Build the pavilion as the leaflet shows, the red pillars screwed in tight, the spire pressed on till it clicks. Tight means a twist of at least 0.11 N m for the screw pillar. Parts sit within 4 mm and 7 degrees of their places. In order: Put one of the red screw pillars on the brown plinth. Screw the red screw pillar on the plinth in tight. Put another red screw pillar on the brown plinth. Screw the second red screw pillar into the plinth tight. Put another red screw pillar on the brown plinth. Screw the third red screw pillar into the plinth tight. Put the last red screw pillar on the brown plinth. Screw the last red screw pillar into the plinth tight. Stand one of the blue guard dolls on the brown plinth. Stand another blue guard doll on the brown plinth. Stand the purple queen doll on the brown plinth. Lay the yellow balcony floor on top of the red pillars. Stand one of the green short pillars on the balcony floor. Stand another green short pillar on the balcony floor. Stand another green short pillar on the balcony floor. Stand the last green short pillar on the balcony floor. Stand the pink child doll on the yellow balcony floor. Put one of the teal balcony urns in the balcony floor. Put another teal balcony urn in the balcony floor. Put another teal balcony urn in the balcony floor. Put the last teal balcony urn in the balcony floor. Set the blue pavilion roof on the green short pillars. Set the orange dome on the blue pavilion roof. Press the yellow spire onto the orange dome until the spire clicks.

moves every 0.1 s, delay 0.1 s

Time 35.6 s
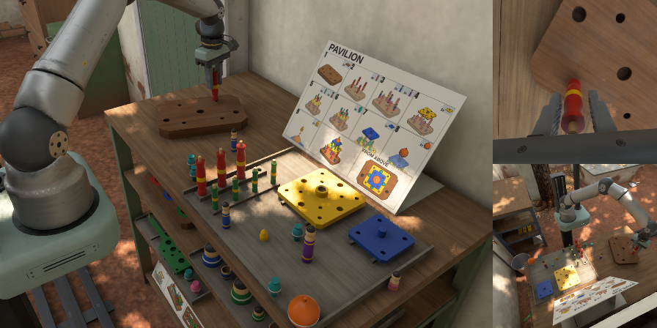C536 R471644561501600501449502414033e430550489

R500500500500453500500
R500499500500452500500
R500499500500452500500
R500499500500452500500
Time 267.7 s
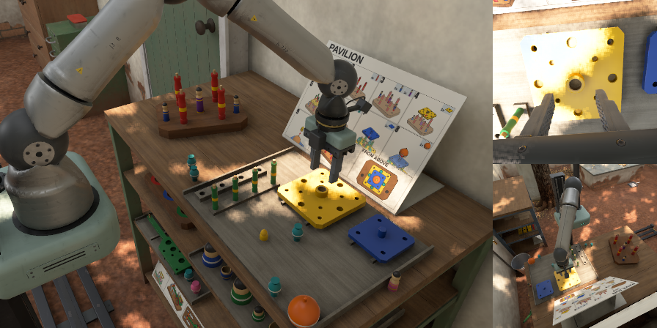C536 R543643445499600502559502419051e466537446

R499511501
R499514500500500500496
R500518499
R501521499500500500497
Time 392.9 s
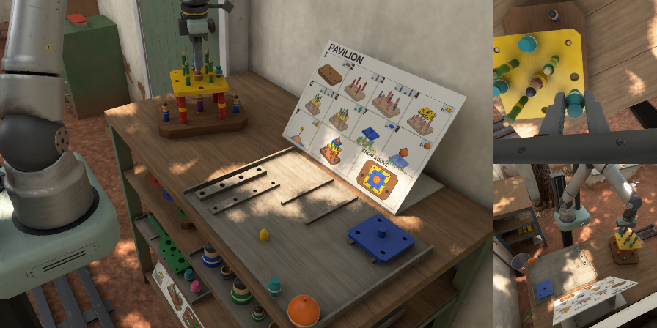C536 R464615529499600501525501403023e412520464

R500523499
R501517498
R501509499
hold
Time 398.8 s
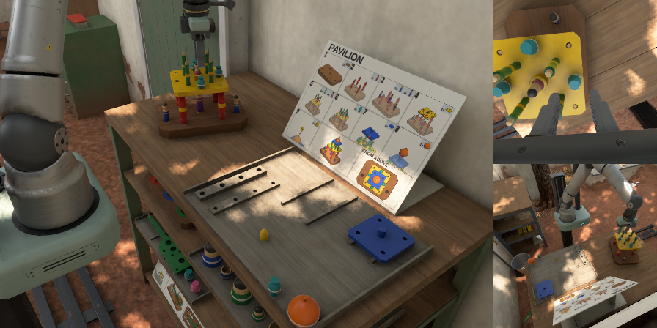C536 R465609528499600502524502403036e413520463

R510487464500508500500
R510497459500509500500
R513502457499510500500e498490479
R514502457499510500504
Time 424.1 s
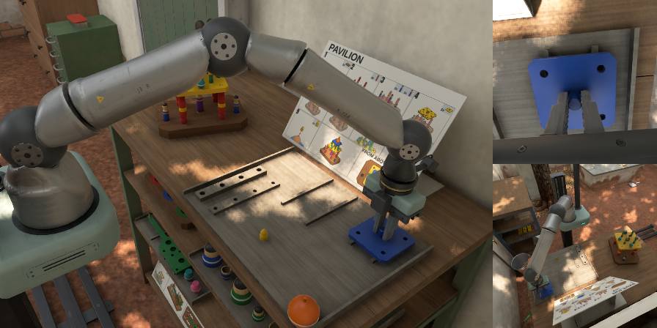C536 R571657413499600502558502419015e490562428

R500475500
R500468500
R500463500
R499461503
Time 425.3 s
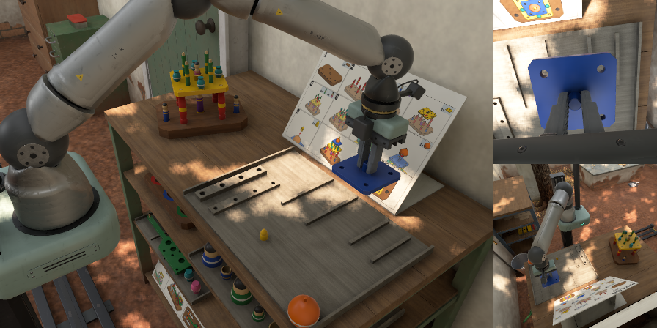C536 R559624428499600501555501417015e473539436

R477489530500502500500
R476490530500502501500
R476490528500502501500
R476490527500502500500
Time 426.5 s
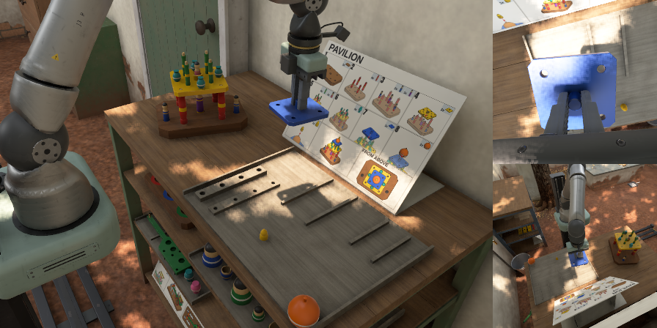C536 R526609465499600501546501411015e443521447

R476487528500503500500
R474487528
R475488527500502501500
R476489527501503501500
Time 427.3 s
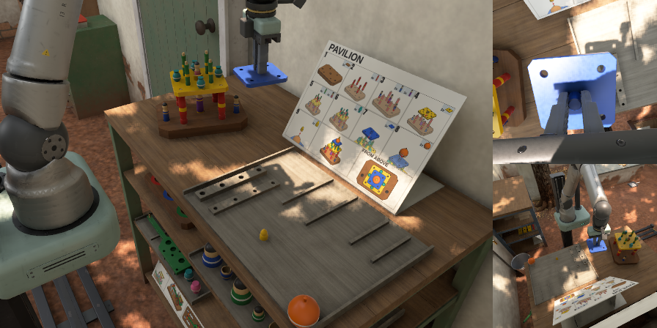C536 R504599490499600501539501408015e428515448

R475500533500502500500e488501511
R475500532500503500500
R475500532
R476500531501502500500
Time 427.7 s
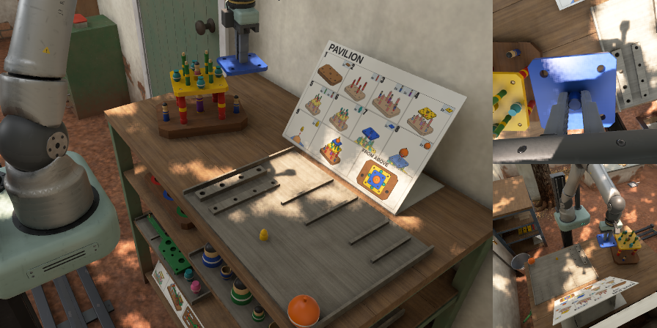C536 R493598504500600501535501406015e423516452

R476500531501503500500
R477500531
R477500532500502501500
R477499532500503501500
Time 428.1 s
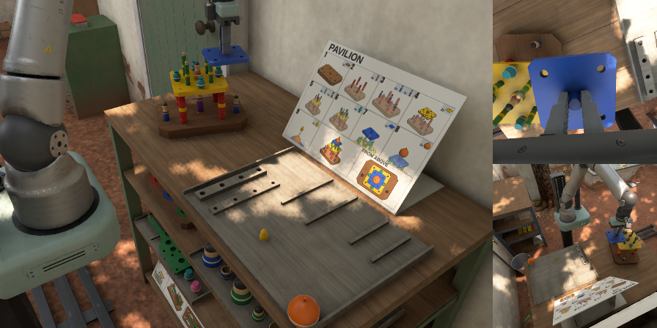C536 R482598518500600502532502405015e420517456

R476498531500503500500
R476499531
R476499532500502500500
R476500531500503500500
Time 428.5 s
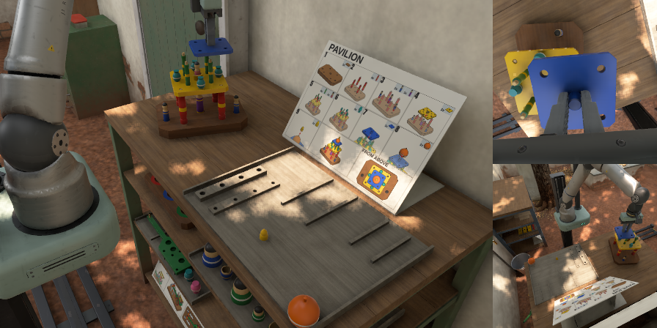C536 R472598531500600502528502404015e417520462

R478502529e491510517
R484510521501501500500
R491518512501501500500
R497518504
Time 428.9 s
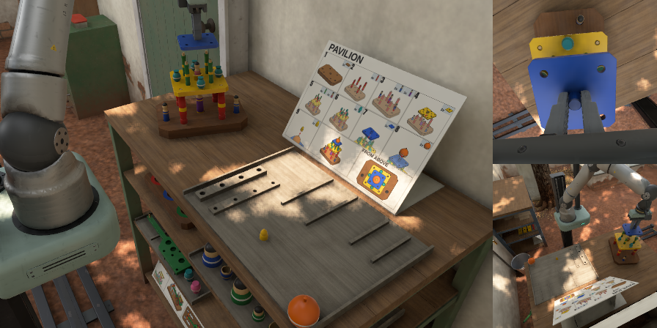C536 R462600543500600502526502403015e413524469

R499513501
R500507500
hold
R500500500
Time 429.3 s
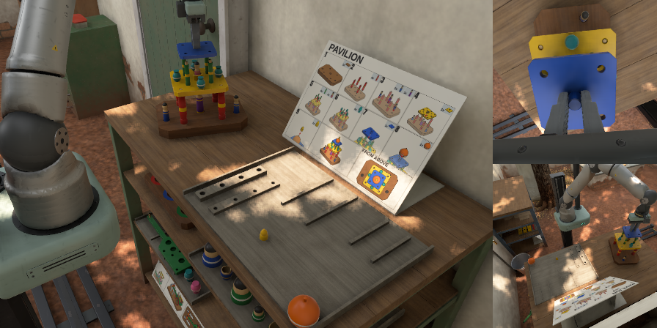C536 R461606544500600502525502403015e413525471

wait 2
R500500500
R500501500
R500502500
R500503499
R500504499
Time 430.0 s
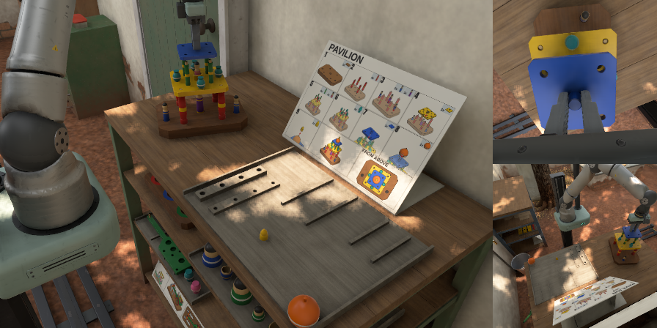C536 R461606544500600502525502403015e413525471

R500504499
R500504500
R500503500
R500502500499501500500
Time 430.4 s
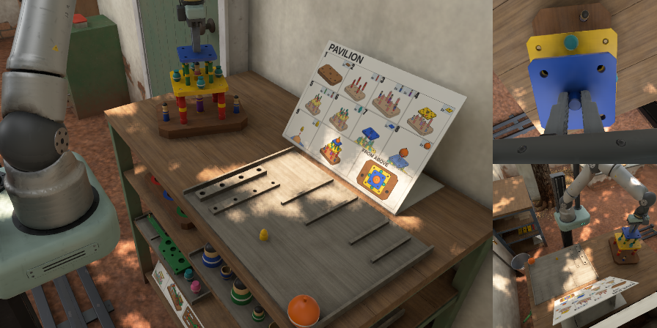C536 R461608544500600502525502403015e413525471

R499501500
R499500500500500500500
R500500500
hold
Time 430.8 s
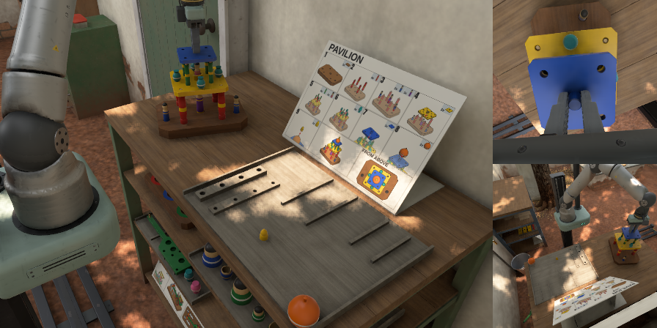C536 R461609544500600502524502403015e413526472

hold
R500500500
R500501500
R500502500
R499503500
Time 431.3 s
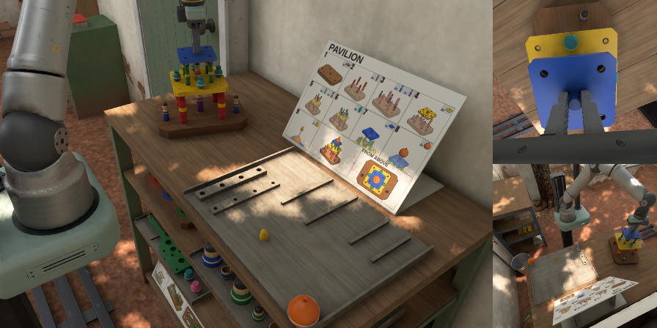C536 R461609544500600502524502403015e413526472

hold
R500502500
R500502499
R500502499
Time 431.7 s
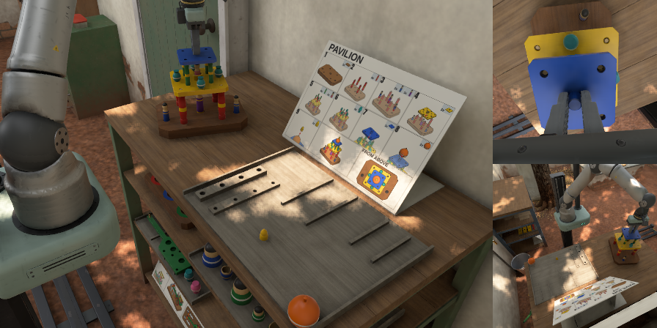C536 R461610544500600502524502403015e413526472

hold
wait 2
R500500500
R501501500
R501502501
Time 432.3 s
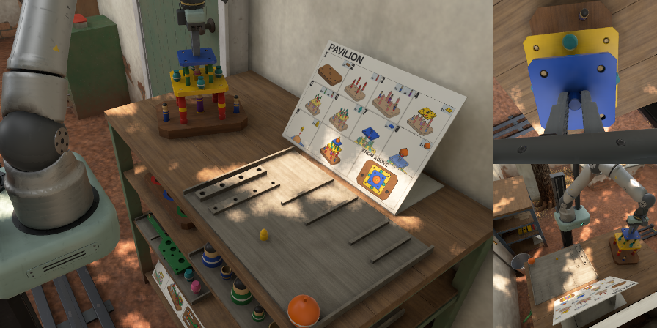C536 R461611544500600502524502403015e413526472

R500502501
R500502500
R500502500
hold
hold
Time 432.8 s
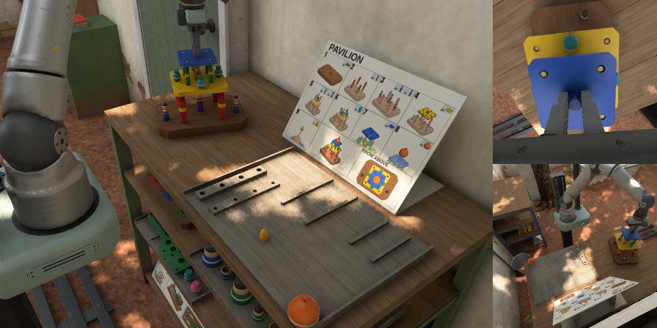C536 R461611544500600502524502403015e414526472

R500503501500500500517
hold
R500501500
hold
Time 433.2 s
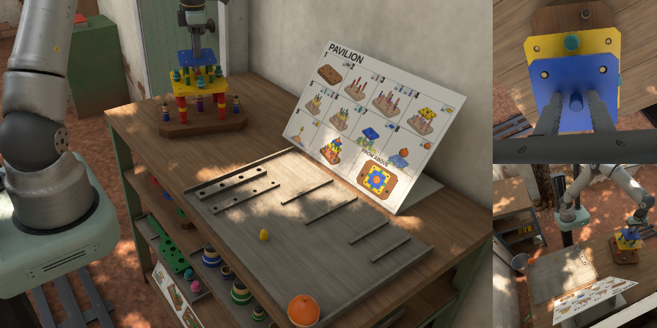C536 R461612544499600502524502403032e414526472

hold
hold
R499494500
R499487499500500500505
R500480498
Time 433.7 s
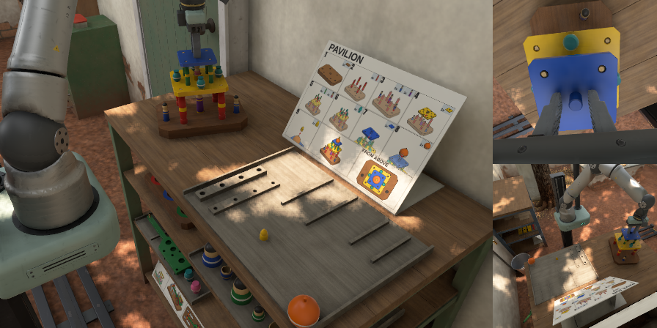C536 R461611544500600502524502403032e413526472

R502476495500501500500
R506480483500504500500
R511488469500506500504
R513496460500508500500
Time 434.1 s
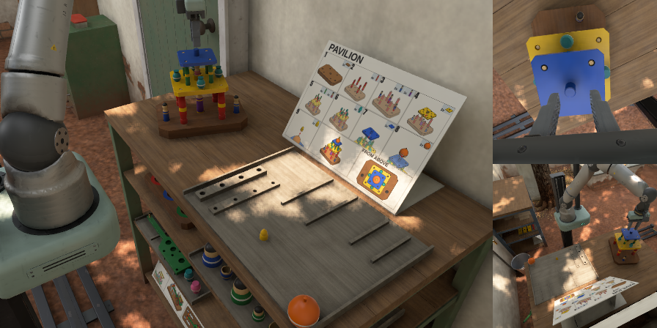C536 R462602541500600502522502402037e413522467

R513501458499509500504
R513502457499509500500
R514502456500508500504
R515503457500508500500
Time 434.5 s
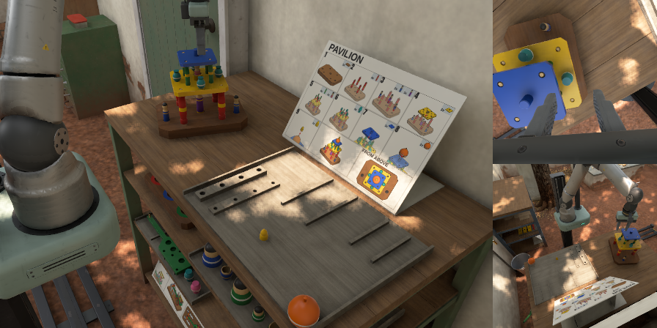C536 R468601523500600502509502400045e413516456

R516503458500509500503
R516502458499509500500
R514501457499508500504
R514502458500508500500
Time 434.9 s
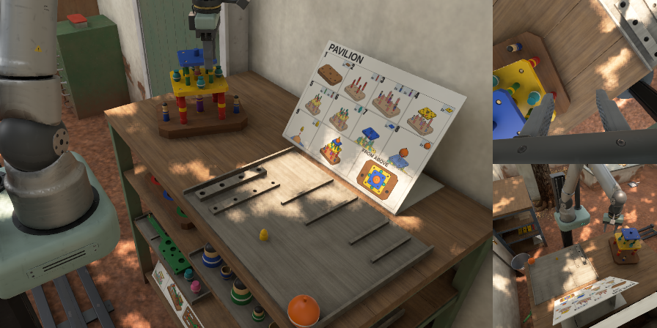C536 R476602504500600502496502400052e414511446

R515502459500509500503e500495484
R516502460500509500500
R514503461499508500500
R514505459499508500500
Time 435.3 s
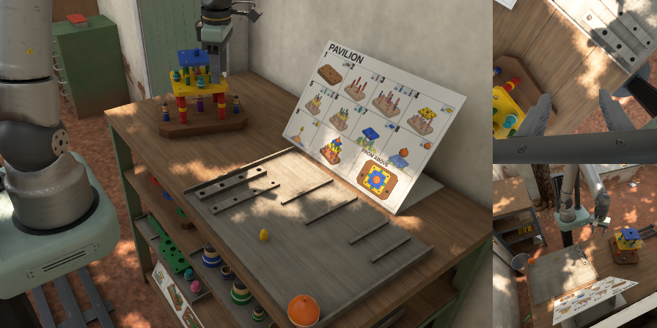C536 R482603486501600502483502401059e415509438

R513507458500508500504
R512509458500507500500
R512510458500507500500
R512510459500507500500
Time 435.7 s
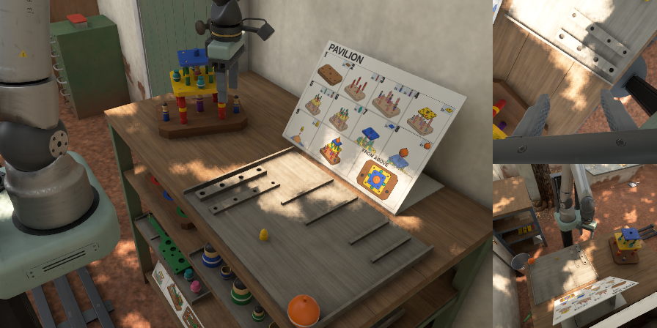C536 R489606468501600502472502404063e416507432

R513509459499507500500
R514509459499507500500
R514510460500508500503
R514511460500508500500
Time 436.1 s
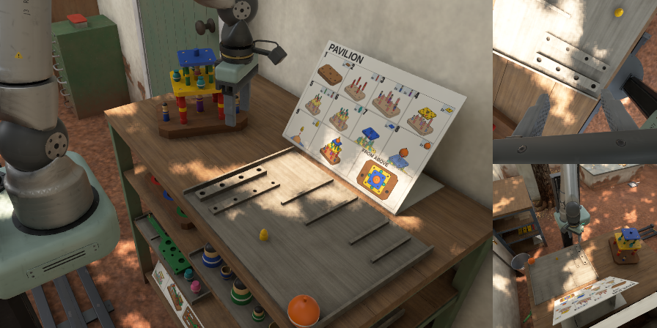C536 R495610450501600502461502408063e419507430

R514511461500507500500
R515510460500507500500e515506508
R514510458499507500503
R513511458499507500500
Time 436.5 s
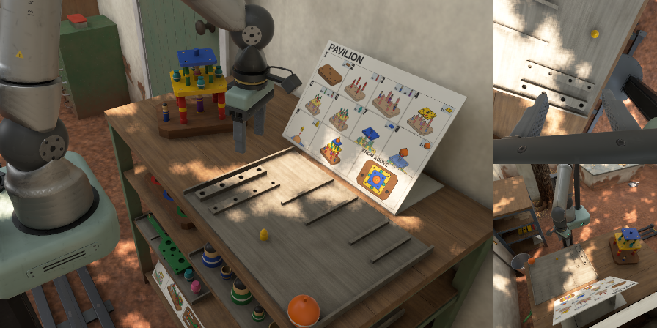C536 R501615432500600502451502413066e425509432

R513512457500508499500
R513510459500508499500
R513508460500507500500
R514509459500507500500
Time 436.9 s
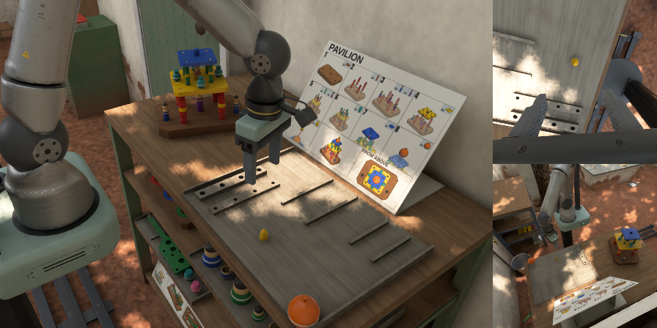C536 R508620414501600502441502419069e434512433

R513511457499507500504
R513509458499507500500
R513508460500507500500
R514509460500508499500
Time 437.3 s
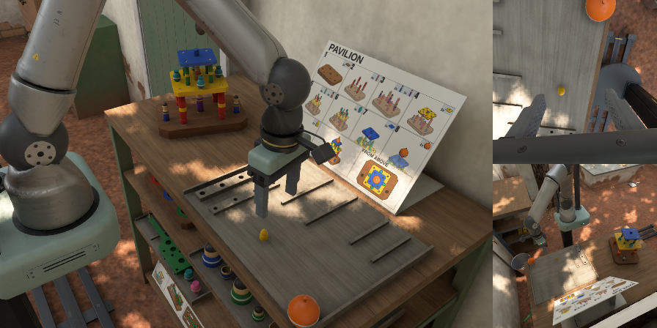C536 R514624396501600501433501426073e447517432

R515510459500508499500
R516511459500507500500
R516513461499507500503e531521487
R514522468499507500500
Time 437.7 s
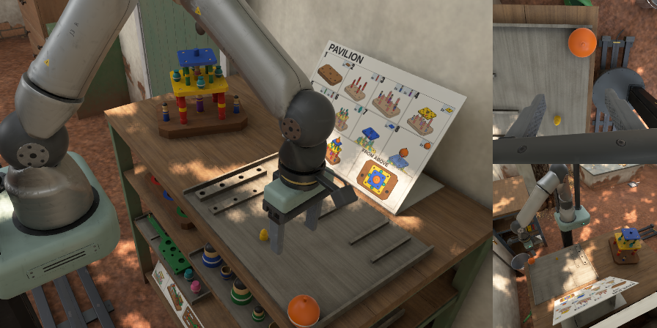C536 R521628378501600502425502434073e460524426

R510530476500506499500
R505532486500504499500
R501529495
R499523501500501500500
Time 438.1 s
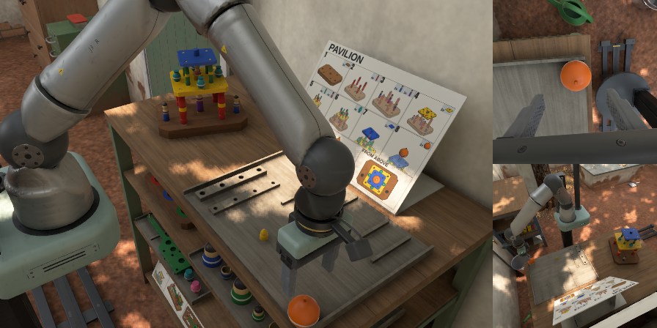C536 R526640367501600501419502441076e471533421

R499516500
R500507500
R500502500
hold
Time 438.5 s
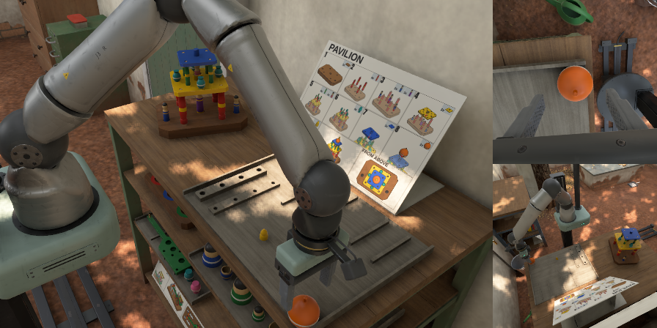C536 R525647367501600501419502442076e474537420

hold
R500503500
R499506500500501500503
R500510500
R501513500500500500495
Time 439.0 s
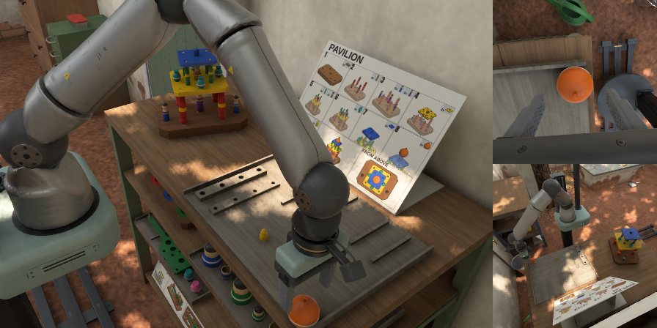C536 R525649367501600501418502442078e475537420

R501518499
R500521499
R499519500
R499515501
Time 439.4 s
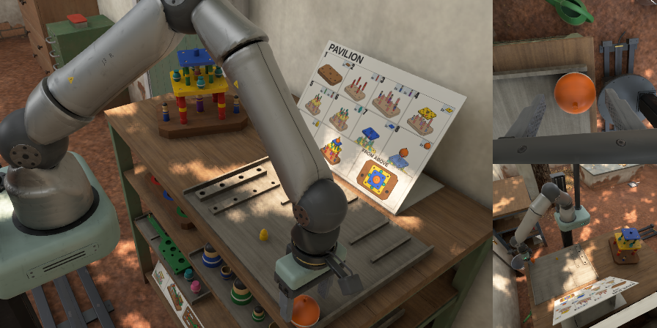C536 R525656367501600501418502442073e478541418

R499511501
R500508500
R500505500
hold
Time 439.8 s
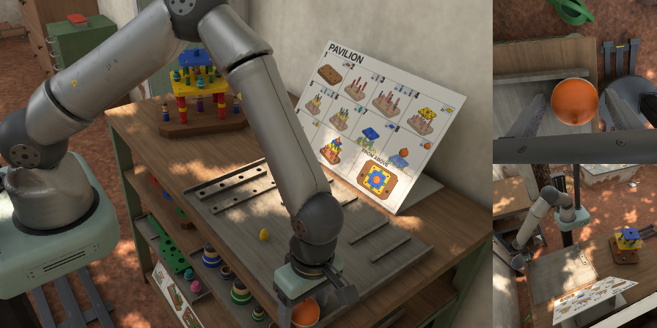C536 R525662367501600501418502442073e480543417

hold
hold
R500500500500500500492
hold
R500500500500500500492
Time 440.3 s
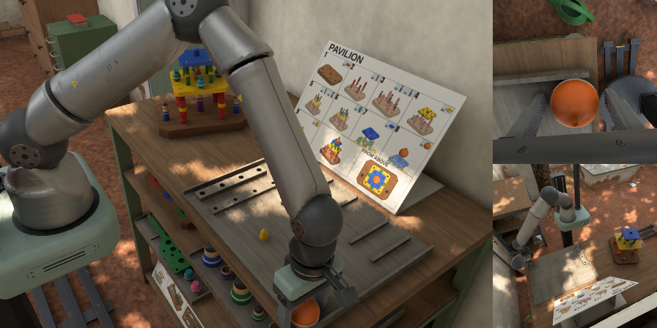C536 R525662367501600501418502442065e480544417

hold
R500500500500500500492
hold
hold
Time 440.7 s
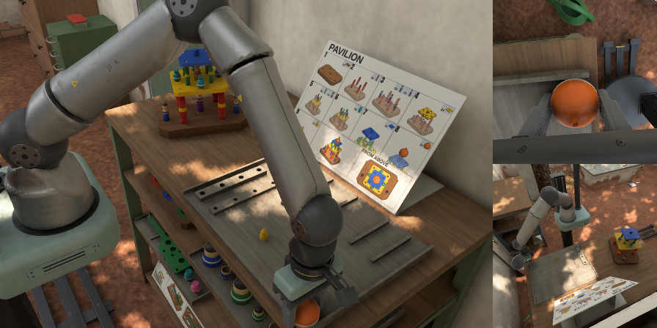C536 R525662367501600501418502442054e480544417

hold
R500500500500500500492
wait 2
R500493501
R500486501e495494507
R500479500
R501473498
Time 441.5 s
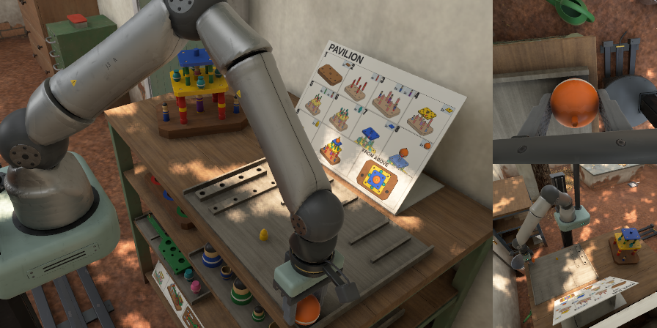C536 R525659367501600501418502442054e479542418

R501465498
R501459500
R498459505500498500500
R494463513500497500500
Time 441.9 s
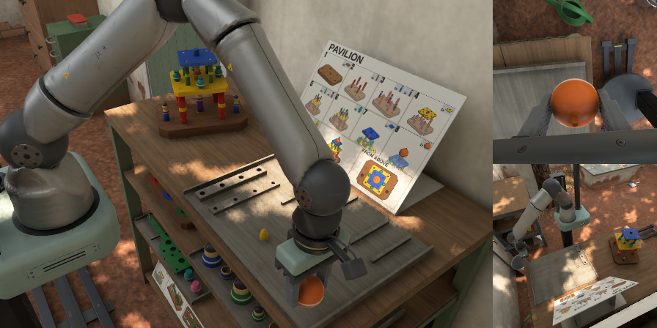C536 R525644367502600501418502442054e473535420

R490471523500495500500
R488480532500492501500
R488484537500491501500
R487485539500491500500e473483518
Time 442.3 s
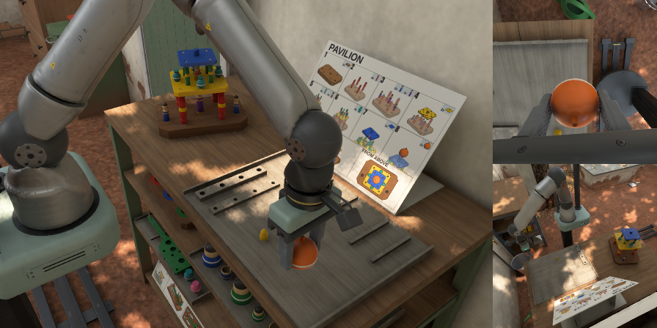C536 R521631376502600501424502436054e462526425

R487486539500490500500
R488486540500490500500
R488487539500491501500
R488487538500491501500
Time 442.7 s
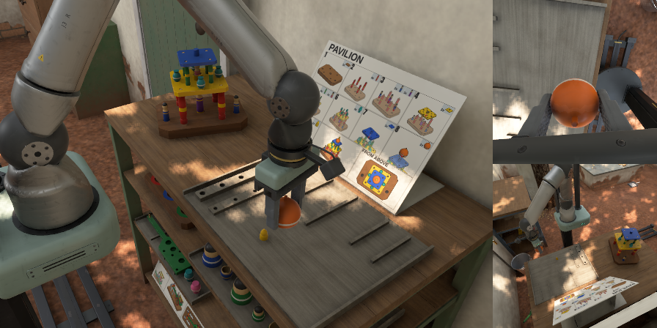C536 R516625393502600501434502425054e449518432

R488488538500490500500
R487489537500490500500
R487488538501491500500
R488486539501491500500
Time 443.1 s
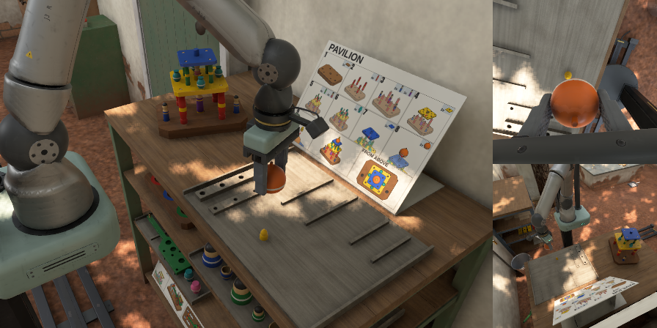C536 R510620410501600501445501416054e437513433

R487486539500491501500
R486487540500491501500
R486487539500490500500
R486485537500490500500
